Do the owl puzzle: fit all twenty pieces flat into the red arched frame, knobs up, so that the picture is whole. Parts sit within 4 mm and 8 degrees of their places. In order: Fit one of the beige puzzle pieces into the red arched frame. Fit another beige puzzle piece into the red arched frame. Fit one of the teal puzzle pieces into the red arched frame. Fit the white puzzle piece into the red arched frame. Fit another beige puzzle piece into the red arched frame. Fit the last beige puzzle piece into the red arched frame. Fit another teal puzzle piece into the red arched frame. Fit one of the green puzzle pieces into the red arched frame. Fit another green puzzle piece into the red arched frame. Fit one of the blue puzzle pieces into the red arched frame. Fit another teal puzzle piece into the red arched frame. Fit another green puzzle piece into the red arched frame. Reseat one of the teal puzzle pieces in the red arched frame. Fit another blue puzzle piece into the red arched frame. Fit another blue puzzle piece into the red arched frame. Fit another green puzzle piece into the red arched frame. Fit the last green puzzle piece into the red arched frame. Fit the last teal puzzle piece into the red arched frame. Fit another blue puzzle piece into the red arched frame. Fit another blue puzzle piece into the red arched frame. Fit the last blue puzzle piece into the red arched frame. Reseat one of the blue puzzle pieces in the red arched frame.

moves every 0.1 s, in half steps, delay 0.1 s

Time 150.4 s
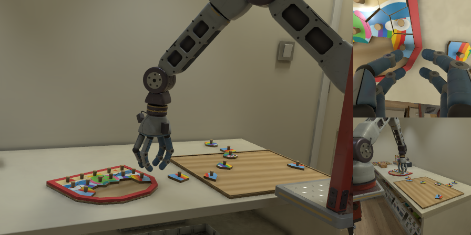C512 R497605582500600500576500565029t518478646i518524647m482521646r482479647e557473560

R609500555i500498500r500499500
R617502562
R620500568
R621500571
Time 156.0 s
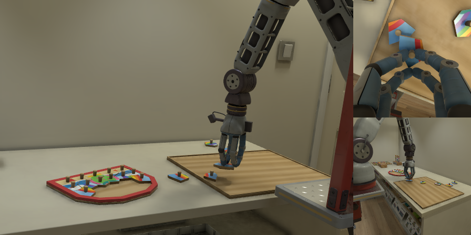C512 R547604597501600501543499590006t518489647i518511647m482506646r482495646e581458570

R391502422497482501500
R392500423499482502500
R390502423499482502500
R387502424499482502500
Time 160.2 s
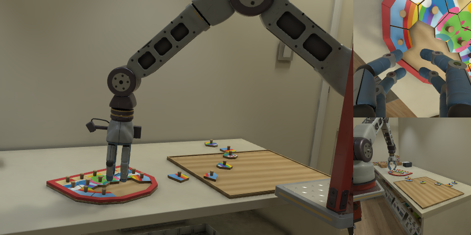C512 R474604553500600500495500600028t518477646i518522647m482521647r482479647e547480545

R555500616501496498500m500501500
R558502622501496498500
R558500622500496500500
R555502623500496500500
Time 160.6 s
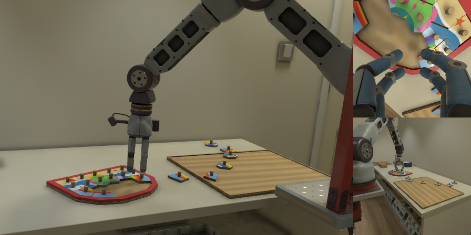C512 R486604577500600500492500600028t518478646i518522647m482522646r482478646e553477559

R553502622501496498500
R555502623501496498500
R558498622500496500500
R559498621502496501500
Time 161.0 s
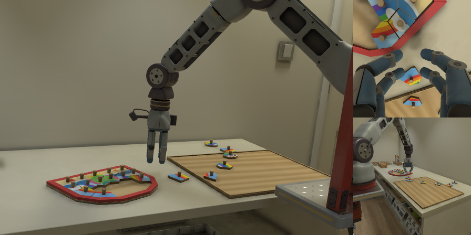C512 R498605603500600499489501599028t518478646i518522647m482522646r482478646e559477573

R556498621503494499500
R556498621
R556496621500496500500
R554496620500496500500
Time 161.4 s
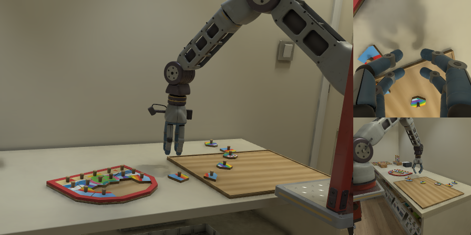C512 R510604628500600500486500599028t518478646i518522647m482522646r482478646e566479586

R553496622500496500500
R554496620501496498500
R556494621503496499500
R558498618502496501500
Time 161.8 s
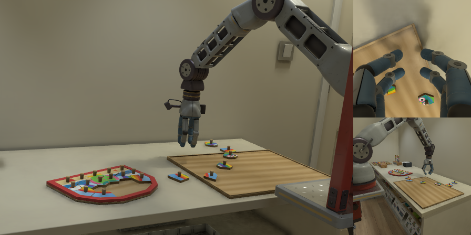C512 R522603654501600499483501598028t518478646i518522647m482522646r482478646e573485599

R558502618500496500500
R559502621500496500500
R558500622503496499500
R556504621503496499500
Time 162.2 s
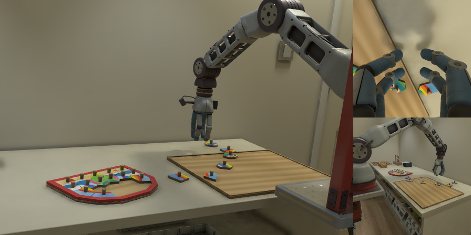C512 R534603679500600499480501598028t518478646i518522647m482522646r482478646e580496612

R553512615500496500500
R547518605500496500500
R539518591
R530516567503498499500
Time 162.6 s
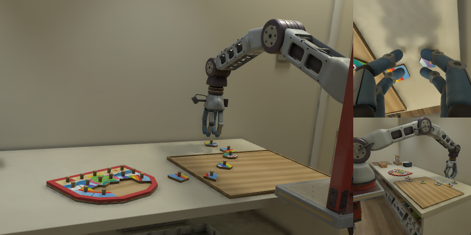C512 R544605700500600499477501597028t518478646i518522647m482522646r482478646e584509622

R522512545
R512504523
R504504509500498500500
hold
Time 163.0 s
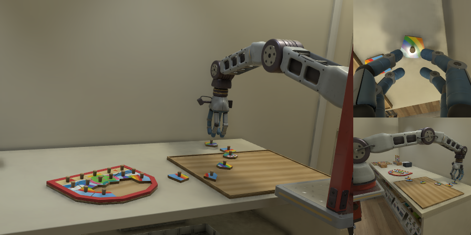C512 R549607710500600500476500597028t518478646i518522647m482522646r482478646e587523627

R498502499500500500500
R498502499t500501500i500498499m500499500r500501500
R500516500500498500500t500504500i500494499m500496500r500504500
R502532501500494500500i500495500
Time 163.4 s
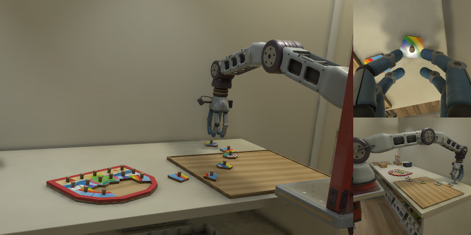C512 R549608710500600500476500597027t518478646i518521646m482521646r482479646e587523627

R502536501t500504500i500496500m500496500r500504500
R500528500t500504500i500496500m500496500r500504500
R500518500t500504500i500495500m500496500r500504500
R502510501t500504500m500496500r500504500
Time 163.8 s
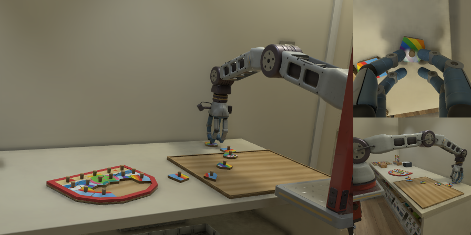C512 R549614710500600500473500596016t518484646i518516646m482516646r482483646e587527628

Rt500504500i500496500m500496500r500504500
Rt500504500i500495500m500496500r500504500
Rt500504500i500495500m500496500r500505500
Rt500499500i500500499m500496500r500505500
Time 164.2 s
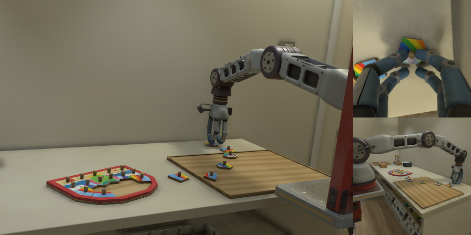C512 R549615710500600500473500596009t518487647i518512647m482512646r482488646e587527628

Ri500501499m500496500r500505500
Rm500496500r500505500
Rm500495500r500504500
R500498500t500502499i500498499m500498499r500502499
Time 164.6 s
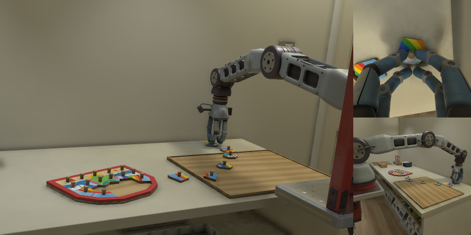C512 R549615710500600500473500596011t518486647i518513646m482508647r482493647e587527628

R500480500t500506497i500492497m500493496r500507496
R498458496500498500500t500510496i500486494m500488493r500513493
R490448478500484500500t500511496i500485494m500486493r500514493
R479454457500468500500
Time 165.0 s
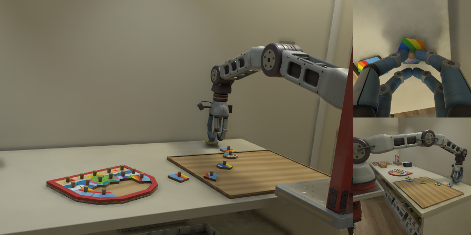C512 R549609710500600500472500596007t518488646i518511646m482506645r482495646e587521626

R464470430500448500500
R453488410500430500500
R446498391500416500500
R443498385500410500500
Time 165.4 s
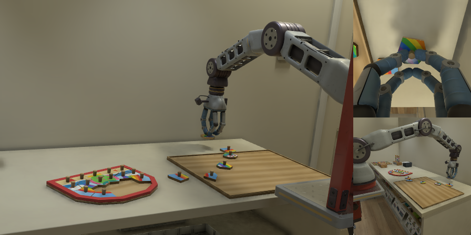C512 R541604694500600501435500576006t518489646i518511646m482506645r482495646e582502617

R441496384498408499500
R439492387498406499500
R437492386498404499500
R433494381500404500500
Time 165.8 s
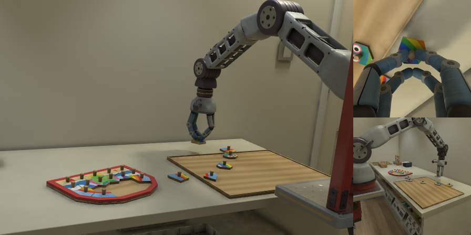C512 R528603670500600501402500519006t518489646i518511646m482506645r482495646e575489604

R435498378500406500500
R438500377498406499500
R439504378498406499500
R439506378498406499500
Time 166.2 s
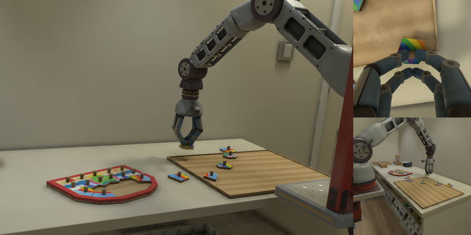C512 R514603645500600501412501452006t518489646i518511646m482506645r482495646e567482591

R441502379497406501500
R438496380497406501500
R436498381500406500500
R434504380500406500500
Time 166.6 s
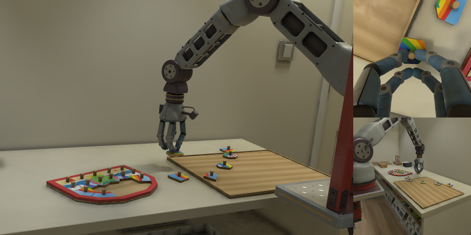C512 R501603620500600500463500407006t518489646i518511646m482506645r482495646e560479578

R437502382500406500500
R440502381497404501500
R438504380497404501500
R437506382500408500500
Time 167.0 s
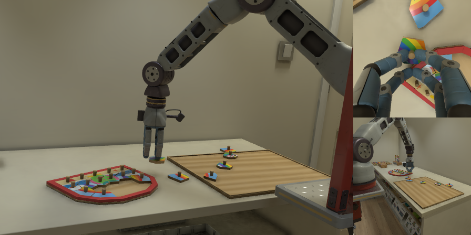C512 R489604598500600500522500402006t518489646i518511646m482506645r482495646e554479568

R443508392500418500500
R453510407500428500500
R466510431499446502500
R479506453499464502500
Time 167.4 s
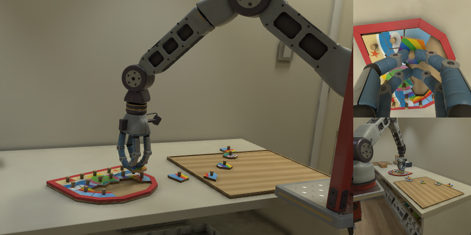C512 R476606573500600501577500436006t518489646i518511646m482506645r482495646e546483554

R491506476
hold
R500500500500500500500
hold
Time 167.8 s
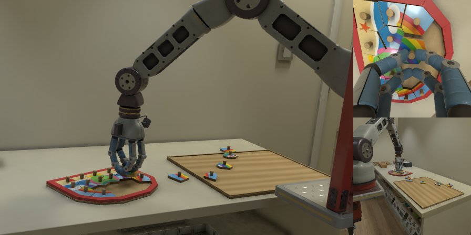C512 R475607569500600500584500445006t518489646i518511646m482506645r482495646e546484552

R500502500
R500512500497500501500
R502522501
R503524499
R504518498
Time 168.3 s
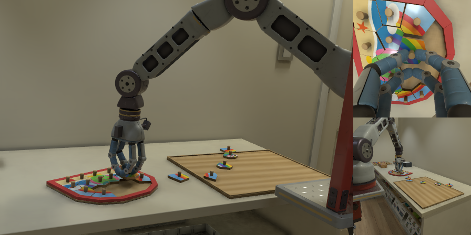C512 R475609569499600499584500445006t518489646i518511646m482506645r482495646e545485553

R501516498
R500514500
R500510500
R501506503
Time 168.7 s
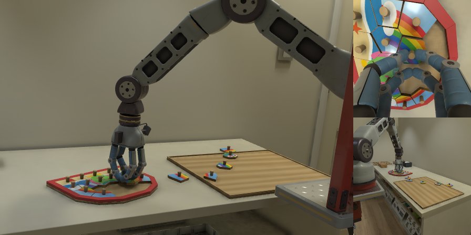C512 R475613568500600499584500445006t518489646i518511646m482506645r482495646e544487553

hold
hold
hold
R500500500t500504498i500493497m500493497r500507497
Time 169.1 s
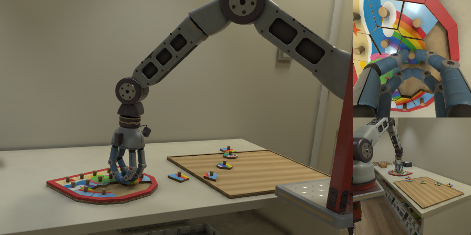C512 R475613569499600499584500445006t518488646i518511646m482506645r482495646e543487553

R500502500t500499500i500499500m500499500r500501500
Ri500501500m500501500r500499500
hold
Rt500499500i500501500m500501500r500499500
R500498500i500501500
R500484500t500495500i500505500m500505500r500495500
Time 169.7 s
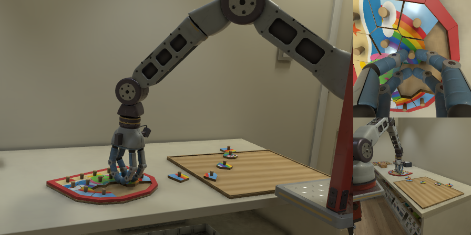C512 R475614569499600499584500445011t518486646i518513646m482508646r482493646e543487553

R503466502t500492500i500509500m500512500r500487500
R516452512500508500500t500492500m500512500r500487500
R533452527500520500500t500496500m500510500r500490500
R551468547500532500500r500495500
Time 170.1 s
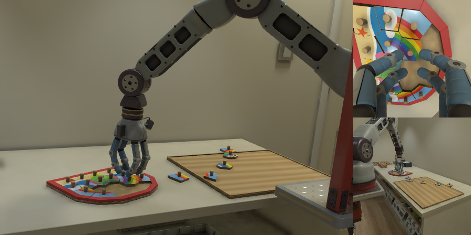C512 R479605571499600499580500440027t518478646i518521646m482519646r482481646e548481554

R570490562500542500500m500503500
R583504579500550500500
R590506588501556498500
R591504593499558497500
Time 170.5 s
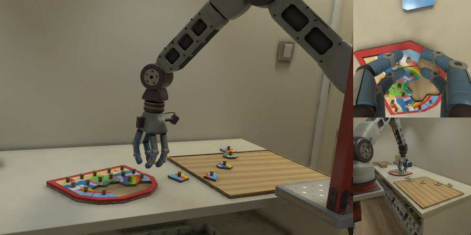C512 R495604587499600500555500416028t518478646i518522646m482522646r482479646e557474562

R593502590499556497500r500499500
R594502588500556500500
R595504586501558498500
R594502585501558498500
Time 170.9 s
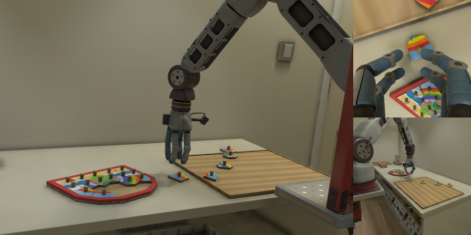C512 R515605605499600499516500401028t518478646i518522646m482522646r482478646e566470573

R592502584501556498500
R594498585501556498500
R593496587501556498500
R584498578501550498500
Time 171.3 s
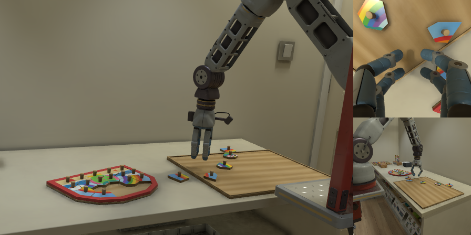C512 R534605623499600500475500403028t518478646i518522646m482522646r482478646e577468583

R573504566501544498500
R555504549500532500500
R538502534500520500500
R519500516501510498500
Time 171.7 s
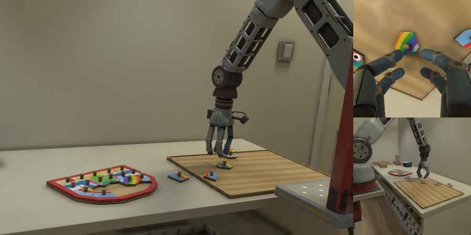C512 R547605634499600500452499412028t518478646i518522646m482522646r482478646e584468590

hold
hold
R500518500t500501500i500499500r500501500
R500534500t500504500i500496500m500497500r500504500
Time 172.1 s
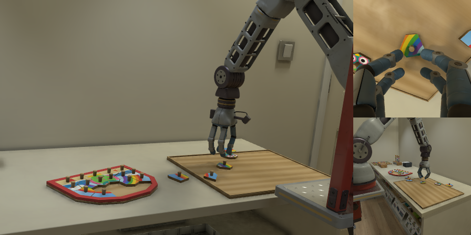C512 R548606635500600500451500413027t518478646i518522646m482522646r482478646e584469590

R499538502
R499526502t500504500i500496500r500504500
R499518502t500504500i500496500m500497500r500504500
R500508500t500504500i500496500m500497500r500504500
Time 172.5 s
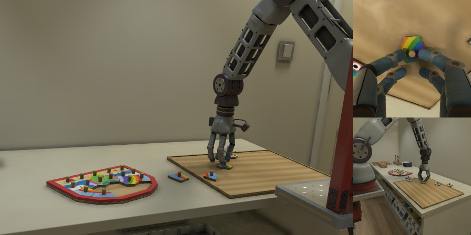C512 R547612635500600500451500413019t518483646i518518646m482520646r482482646e582472593

Rt500504500i500496500m500497500r500504500
Rt500504500i500496500m500497500r500504500
Rt500504500i500496500m500497500r500504500
Rt500504500i500496500m500497500r500504500
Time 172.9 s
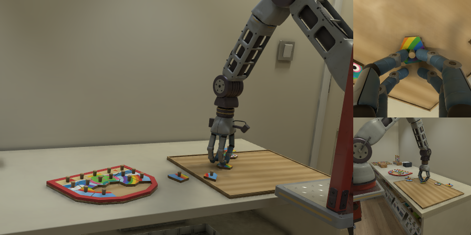C512 R547613635500600500451500413010t518488646i518514646m482516646r482487646e581473593

Rt500499500i500501500m500497500r500504500
Ri500501500m500497501r500504500
Rm500497501r500504501
R500498500m500496500r500504500
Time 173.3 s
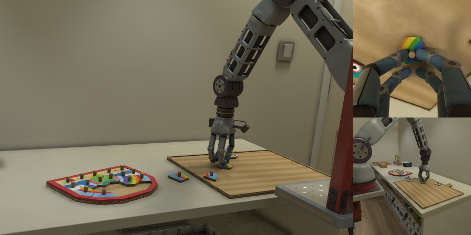C512 R547613635500600500451500413011t518487647i518514647m482513647r482491647e581473593

R500484500m500495500r500505500
R498468496500502500500m500495500
R484460484502510501500m500495500
R465460468500522500500t500501500i500498499m500498499r500502499
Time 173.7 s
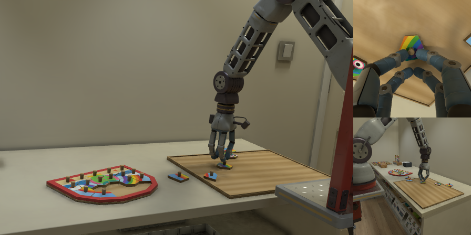C512 R546607634500600501448500414011t518487646i518514647m482508647r482494647e582469590

R447474448500536500500t500505498i500492497m500493496r500508496
R433490433500546500500t500501500i500499500m500497499r500502499
R419502417500556500500t500503501i500497501m500496500r500501500
R408504408499562502500t500502501i500498501
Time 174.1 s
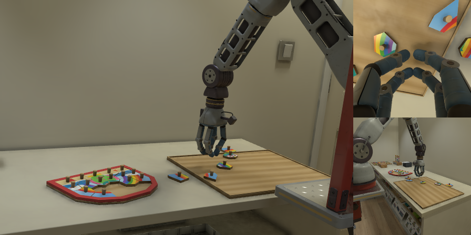C512 R535604623500600501428501431005t518489646i518510646m482508647r482495647e579467584

R404504406499564502500t500504501i500496501
R405502409499564502500t500505500i500495500
R404500406500564500500t500505500i500495500
R405498405499564502500t500504498i500494498m500491497r500508497
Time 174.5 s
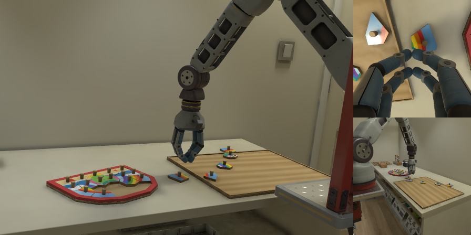C512 R513605601500600501403501476000t518494647i518507647m482507648r482494648e565470570

R406496407499564502500t500508496i500489495m500486494r500513494
R409494414499564502500t500509495i500487493m500485493r500515493
R408496416499564502500t500511495i500484492m500483491r500517491
R406502415499564502500r500517491
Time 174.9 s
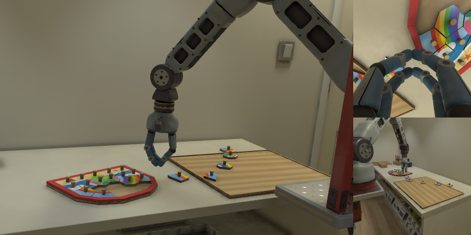C512 R493604582500600501402500521000t518495646i518506646m482505647r482494647e556474559

R405508414497564501500
R408510416497562501500
R418512422500558500500
R430512431500550500500
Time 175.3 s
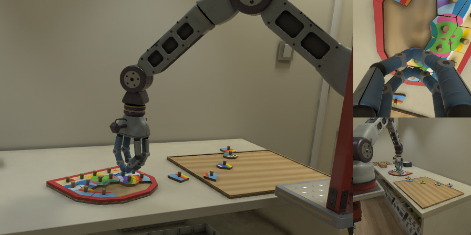C512 R474606565501600500421500561000t518495646i518506646m482505647r482495647e545483550

R447510448499536502500
R463506464499524502500
R481502482
R492500493
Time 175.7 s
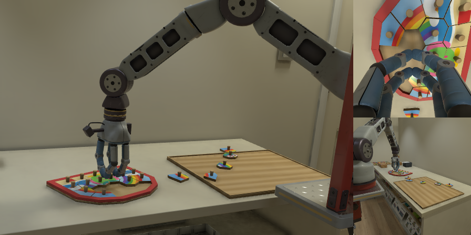C512 R466607557501600500434500575000t518495646i518506646m482505647r482495647e541489545

hold
hold
R516490516500490500500t500508496i500488494m500486493r500514493
R535482532500478500500t500498499i500499498m500498497r500502497
R555486553500464500500t500487500i500511500m500512499r500488499
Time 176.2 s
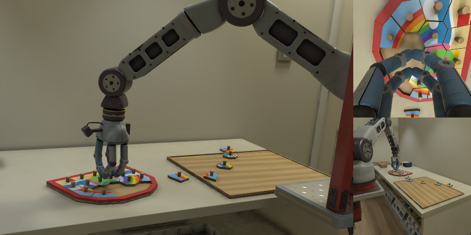C512 R467606557501600500432500573000t518495646i518506646m482505647r482495647e542488546

R568496566500454500500t500484500i500516500m500516499r500484499
R582498581500444500500m500515501r500485501
R594496585500440500500r500491501
R597498587500438500500
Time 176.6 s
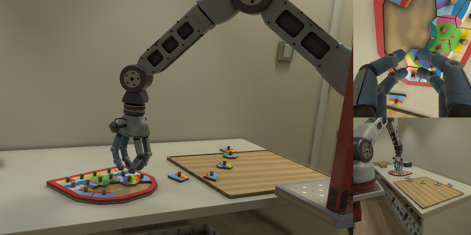C512 R483604573500600500410500543024t518479646i518520646m482520646r482480646e552477556

R597498587501436498500
R596500589501434498500
R597500592501436498500
R597502592500436500500
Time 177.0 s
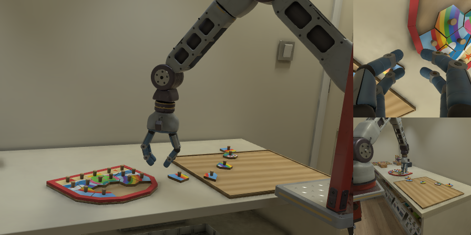C512 R501604589500600500400500505027t518478646i518522646m482522647r482478647e559472564

R596500594500436500500
R595500595501436498500
R591498598503436499500
R592500596501436498500
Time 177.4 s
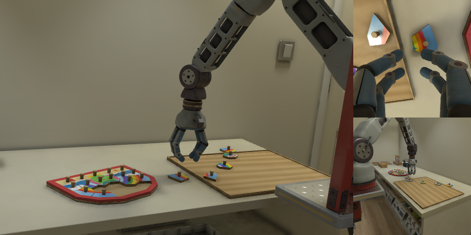C512 R523604611500600500411500455027t518478646i518522646m482522647r482478647e572468578

R593500590501436498500
R586502579501442498500
R574502567500452500500
R554506550500464500500
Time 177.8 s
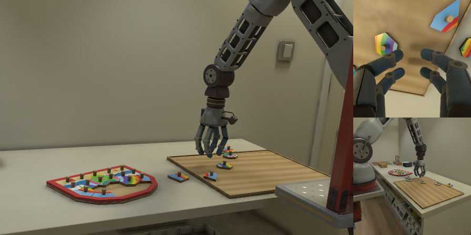C512 R542604629500600500438500421027t518478646i518522646m482522647r482478647e582467587

R535506535503476499500
R516504516503488499500
R506502506501496498500
hold
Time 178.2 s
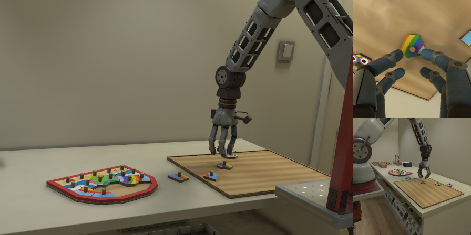C512 R548605635499600500451500413028t518478646i518522646m482522647r482478647e585468590

hold
R498518499t500501500i500499500m500498500r500502500
R498534499t500505500i500496500m500494500r500505500
R497538498
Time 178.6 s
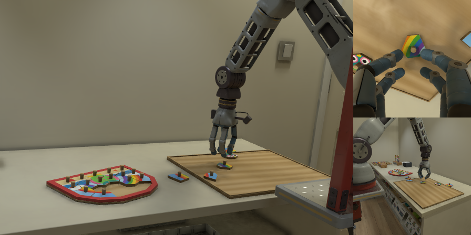C512 R548608635500600500451500413027t518479646i518522646m482521647r482479647e583470592

R497526498t500504500i500496500m500494500r500505500
R498516499t500504500i500496500m500494500r500505500
R500508500t500504500i500496500m500494500r500505500
Rt500504500i500496500m500494500r500505500
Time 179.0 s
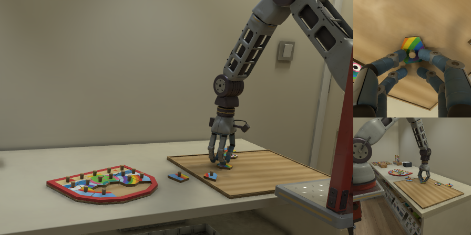C512 R548613635500600500451500413016t518485646i518517646m482514647r482485647e581472593

Rt500504500i500496500m500494500r500505500
Rt500504500i500496500m500494500r500505500
Rt500505500i500495500m500494500r500505500
Rt500499500i500501500r500506500
